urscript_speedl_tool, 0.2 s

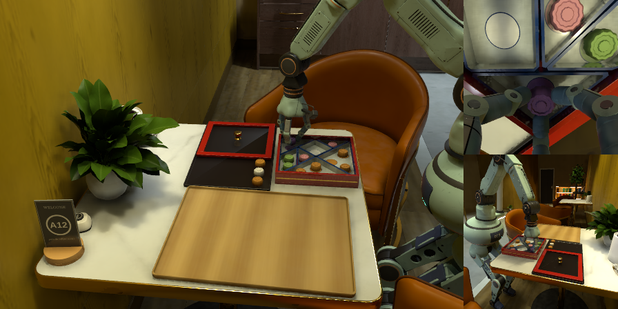R 174 738 1365, 0 100 0, -99 0 -12, 25, tips 0 -20 147, 18 11 146, -18 11 146. Base. Camera 1538, -1 50 86, 100 2 0

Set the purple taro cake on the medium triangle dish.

speedl(in_tool([0.002, 0.000, 0.018, 0.00, 0.00, 0.00]), a=5)
rq_move(237)
set_thumb([0.000, 0.000, 0.000])
set_index([0.000, 0.000, 0.000])
set_middle([0.000, 0.000, 0.000])
set_base([0.000, 0.000, 0.00])
